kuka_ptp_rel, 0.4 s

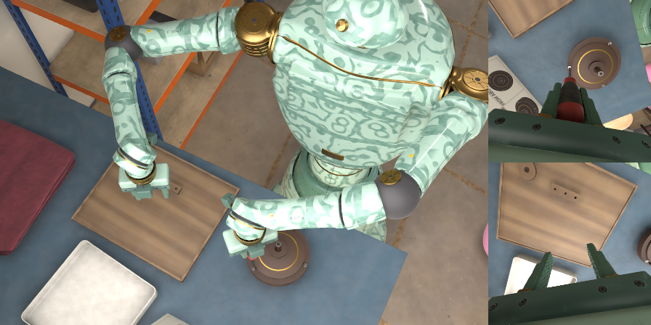R joints 79 70 -77 108 118 -108 46, 433 -368 189, 0 0 -100, -45 89 0, 58. L joints 109 -10 -116 68 138 -83 137, 473 -85 199, 0 1 -100, -68 73 1, 29. Torso joints 360. Base. Camera 855 114 1545, -39 -20 -90, -40 92 -4

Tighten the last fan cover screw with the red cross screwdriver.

R: PTP_REL {A1 -0.01, A2 -0.08, A3 -0.01, A4 -0.09, A5 -0.01, A6 -0.01, A7 0.00}
L: PTP_REL {A1 -0.50, A2 0.02, A3 -0.17, A4 -0.23, A5 -0.42, A6 0.28, A7 -0.25}
L: GRIP(18.7)
